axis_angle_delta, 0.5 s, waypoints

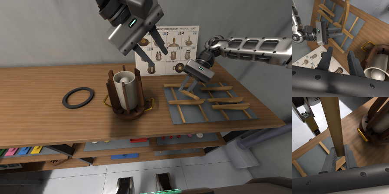R 410 -198 125, -44 56 -70, 54 79 30, 20. L 382 -61 300, 15 -60 -78, -19 76 -62, 36. Base. Head -5 48. Camera 119 -7 426, 67 -6 -74, -9 -100 0

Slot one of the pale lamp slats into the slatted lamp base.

right position: 0.4 0.0 0.2; rotation: -0.05 0.44 -0.90 21.5; gripper: 0.0
left position: 0.0 0.0 -0.1; gripper: 3.5
base: 0.0 0.0 0.0
